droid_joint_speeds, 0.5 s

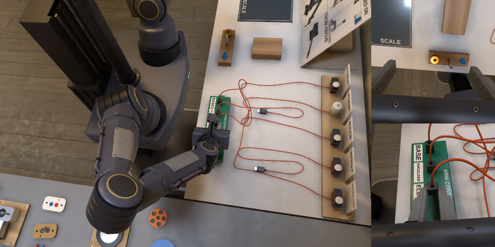R joints 60 45 41 132 -7 24 -109, 302 -132 63, 1 74 -68, 100 -1 1, 15. L joints 3 3 -1 104 -21 73 3, 378 304 282, 0 0 -100, 0 -100 0, 110. Torso joints 530. Base. Camera 421 -554 1009, -21 40 -89, 97 17 -15

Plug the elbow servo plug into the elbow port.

[-0.01, 0.05, -0.04, -0.01, -0.03, -0.03, -0.01, 1.00, 0.00, 0.00, 0.00, 0.00, 0.00, 0.00, 0.00, 0.00, 0.000, 0.000, 0.000, 0.000]
